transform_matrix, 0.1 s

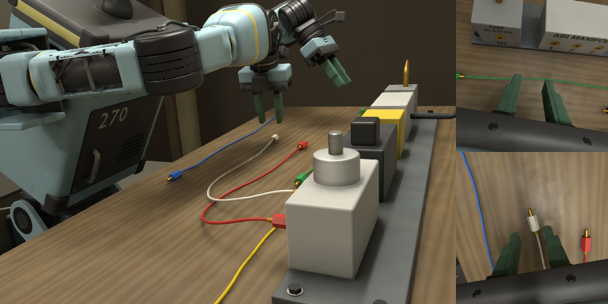R 430 125 60, -1 17 -99, 100 5 0, 32. L 559 296 117, 57 -8 -82, -14 -99 0, 31. Base. Camera 804 -784 263, -46 84 -27, 89 45 -9
right matrix: -0.045 0.999 -0.006 0.430 0.984 0.045 0.171 0.125 0.171 0.002 -0.985 0.060; gripper: 0.032
left matrix: 0.813 -0.140 0.565 0.559 -0.115 -0.990 -0.080 0.296 0.571 0.000 -0.821 0.117; gripper: 0.031
base: 0.000 0.000 0.000

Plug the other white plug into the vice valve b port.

right matrix: -0.070 0.997 -0.011 0.428 0.983 0.071 0.171 0.131 0.171 0.002 -0.985 0.058
